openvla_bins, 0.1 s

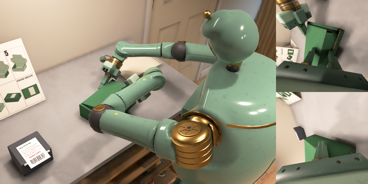R -176 -21 1340, -48 87 -12, 25 27 93, 0. L -57 13 1246, -58 31 75, 59 80 12, 43. Base. Camera 954, 8 -74 -67

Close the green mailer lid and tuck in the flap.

128 128 128 128 128 128 1 128 128 128 128 128 128 99 128 128 128
